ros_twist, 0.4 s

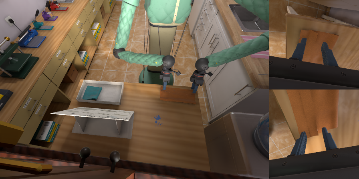R 608 15 44, 38 1 -93, 93 0 38, 39. L 619 234 45, 37 0 -93, 93 0 37, 39. Base. Camera 1157 -110 868, -52 -11 -85, -12 99 -5

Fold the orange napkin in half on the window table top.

right_twist: {linear: {x: 0.008, y: 0.009, z: 0.011}, angular: {x: -0.01, y: 0.58, z: 0.00}}
right_gripper: {position: 0.052}
left_twist: {linear: {x: 0.010, y: -0.006, z: 0.009}, angular: {x: -0.01, y: 0.58, z: 0.00}}
left_gripper: {position: 0.052}
cmd_vel: {linear: {x: 0.000, y: 0.000}, angular: {z: 0.000}}
